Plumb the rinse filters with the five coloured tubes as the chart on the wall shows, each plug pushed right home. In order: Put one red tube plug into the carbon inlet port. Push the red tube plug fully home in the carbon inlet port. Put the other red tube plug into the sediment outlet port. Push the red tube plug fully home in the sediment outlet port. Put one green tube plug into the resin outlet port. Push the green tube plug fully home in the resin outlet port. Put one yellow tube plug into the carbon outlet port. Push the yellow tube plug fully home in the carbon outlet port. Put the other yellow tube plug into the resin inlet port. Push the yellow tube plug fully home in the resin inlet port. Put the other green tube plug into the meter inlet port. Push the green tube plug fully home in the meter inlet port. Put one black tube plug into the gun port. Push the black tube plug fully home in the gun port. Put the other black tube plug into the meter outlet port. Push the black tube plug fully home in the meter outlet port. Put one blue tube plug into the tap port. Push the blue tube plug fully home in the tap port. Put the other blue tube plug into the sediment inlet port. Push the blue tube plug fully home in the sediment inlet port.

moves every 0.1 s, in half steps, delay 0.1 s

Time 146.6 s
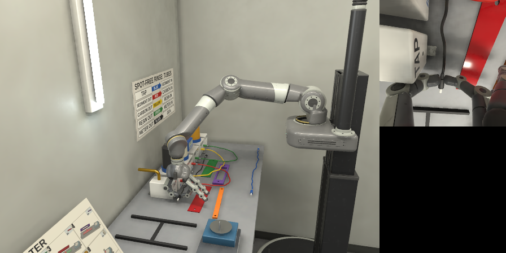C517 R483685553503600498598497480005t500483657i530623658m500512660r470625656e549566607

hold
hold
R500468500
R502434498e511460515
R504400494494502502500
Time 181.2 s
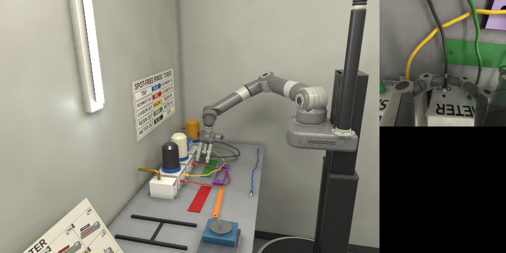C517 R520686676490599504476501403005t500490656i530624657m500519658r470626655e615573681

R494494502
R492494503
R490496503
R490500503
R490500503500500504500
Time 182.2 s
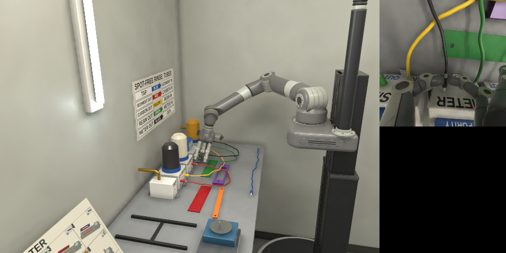C517 R516684677480598507475502403005t500490657i530624657m500519659r470626655e619574682

hold
hold
R498500500
hold
hold
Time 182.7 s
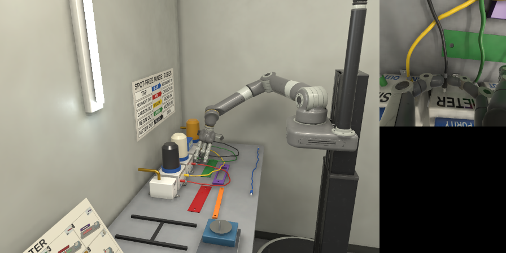C517 R517684677480598507476502403005t500490656i530624657m500518659r470626655e619574682

R510502497
R520506495
R518504495
R508500495
hold
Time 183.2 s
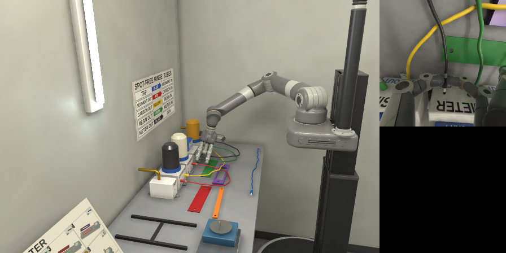C517 R519685676480598507476502403005t500490656i530624657m500518659r470626655e621573683

R500502500500500498500
R500500502
hold
hold
hold
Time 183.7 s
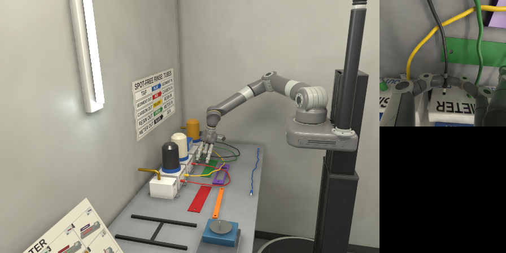C517 R520685676481598507476502403005t500490656i530624657m500518659r470626655e620573683

R498500500
R494502502
R492504503
R490504503
R490502503
R490498503500500502500
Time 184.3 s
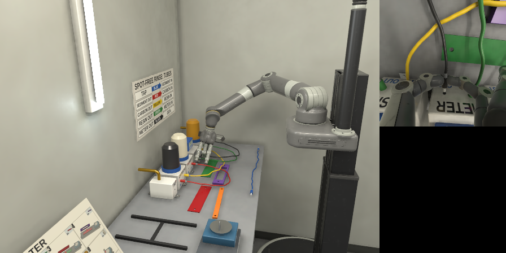C517 R518686677481598507476502403005t500490656i530624657m500518659r470626655e619573682

R490496503500500504500
R492494503502500506500
R494494502503500508500
R492490503503500510500
R492490501503500508500
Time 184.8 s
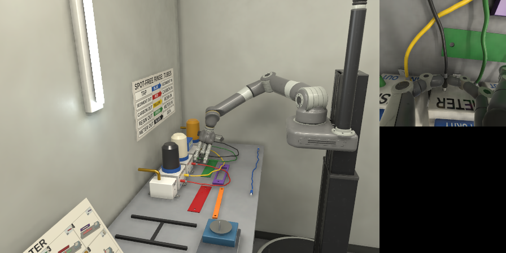C517 R516685677477597508476502403005t500490657i530624657m500519659r470626655e619574682

Re506506502
hold
Ri500502498r500499501
Rr500497504
Rt500512492m500479488r500493506
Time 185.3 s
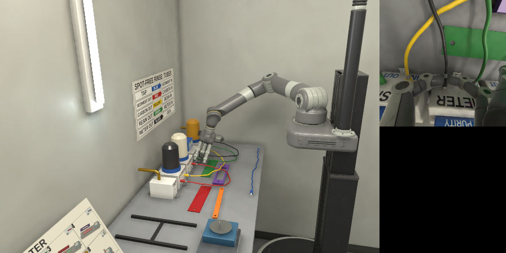C517 R515685677475596509476502403005t500490657i530625657m500519659r470626655e621575683

R496496498t500506496i500500501m500490495r500498502
R496496496t500499500i500499501m500500501r500501498
R502500494500502506500t500498500m500502500
R509506491501500512500t500497500m500503500
R517510491501500516500t500496499m500504499r500501500
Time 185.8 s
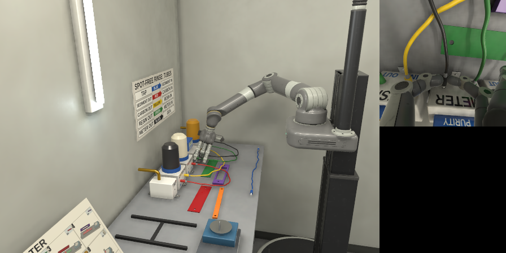C517 R515684677474596509476502403007t500489657i530625656m500519660r470623657e622575683

R519512489501500516500t500489501m500504500r500501500
R513508491501498512500t500489500m500501500
Rt500492501m500498501
Rt500497500
hold
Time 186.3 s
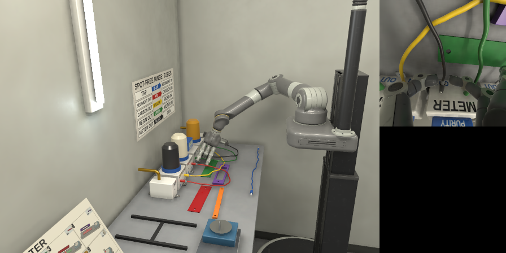C517 R519687675462592509477500403022t500478657i530625656m500523660r470625656e631578685

Rt500503500m500498500
Rt500505501m500495500
Rt500505500m500495500
Rt500504500m500495500
Rt500503500m500495500
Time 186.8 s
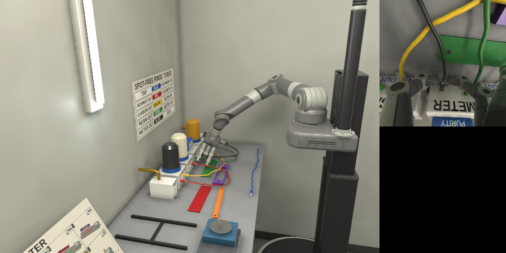C517 R519687675462592509477500403013t500481658i530625656m500517660r470625657e631578685

Rt500503500m500495500
Rt500503500m500495500
Rt500504500m500495500
Rt500499500m500494500
R498498500t500504497i500498502m500492496r500498502
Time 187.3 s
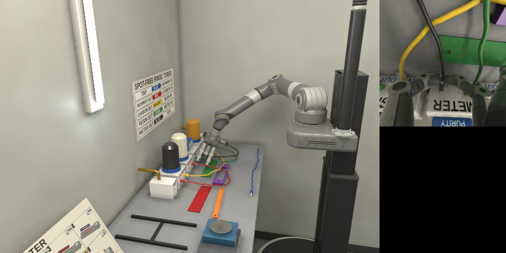C517 R519687675462592509477500403004t500484659i530625656m500512661r470625657e631578685

R498496498t500511493i500495505m500483489r500495505
R494496498t500518489i500493506m500475482r500493506
R490496501t500518489i500493506m500474481r500493506
R488496503i500492506m500475483r500492506
R486496503i500492506r500492506
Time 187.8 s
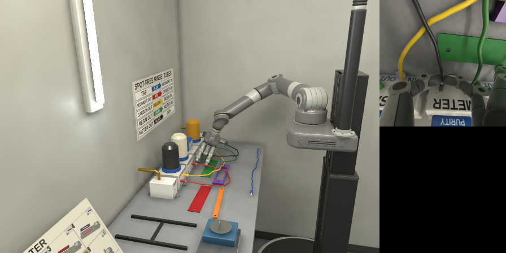C517 R518686675462592509476500403001t500486657i530618663m500510659r470618663e630577685

R486498503i500492506r500492506
R484500503500500500500i500492505r500492505
R484500503i500492505r500492505
R482498503i500494504
R482498503i500494503r500494503
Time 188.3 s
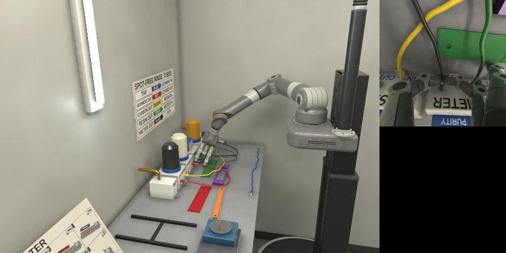C517 R516686675463592509476500403001t500486657i530605671m500510659r470605671e629577684

R482498503
R482498505
R480498505t500516491i500496502r500495503
R476498508
R474498508i500496502e490510499
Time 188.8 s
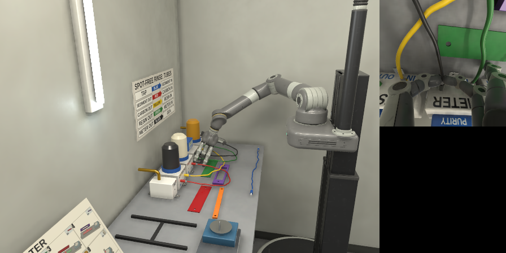C517 R515686675463592509476500403001t500486657i530599675m500510659r470602673e627577684

R498500500500500500500r500496502e502498500
hold
hold
hold
hold
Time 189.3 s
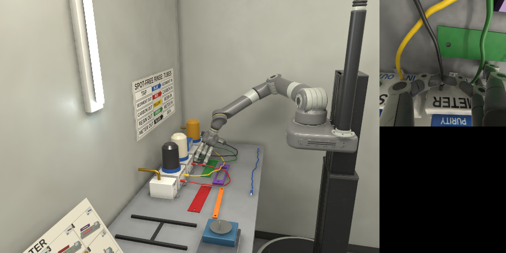C517 R515686675463592509476499403001t500486657i530596676m500510659r470601674e628577684

hold
R498498500t500515491m500476484r500498501
R502492500t500509494i500509495m500485490r500504497
R510472497500500498500t500499499i500517490m500500498r500511493
R521446491500498494500t500494501i500526482m500508501r500522485
R541420477499494484500t500494501i500521485m500509500e512426493
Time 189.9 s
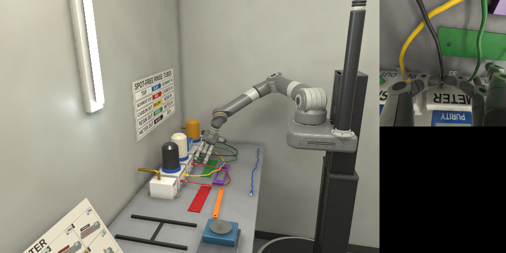C517 R517682675464593508477500403002t500485657i530608670m500510659r470608669e629575684

R556414460496488472500t500494501i500512491r500513490e505414488
R559444428498472474500t500497500i500505496m500503500e501430486
R557478398501456482500t500499500r500502498e501454490
R559494384501448488500e499468492
R556498382501446490500e493472490
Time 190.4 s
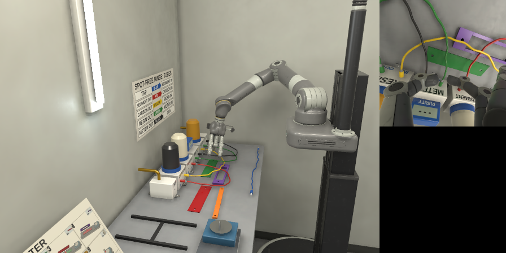C517 R530667659478598503498502400016t500479658i530625657m500519660r470624658e631557682

R556502380501446492500r500503497e485476491
R556502380501446492500r500503497e475478490
R554502382501446492500e465480488
R552504382499446490500e455486485
R553504384501446490500e445488484
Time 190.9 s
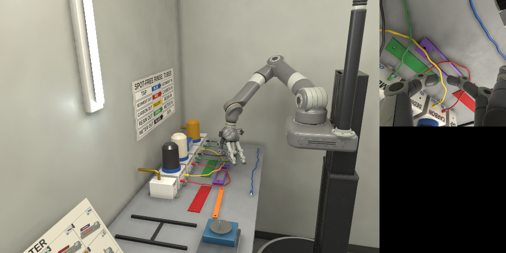C517 R547667623486599496552503415016t500479658i530625657m500519660r470622659e626550679

R555502384501446492500r500504496e434490478
R554500382501448492500e426492473
R553500384501448492500e416498465
R553508386499450492500e405506460
R551518390499454492500e397518453
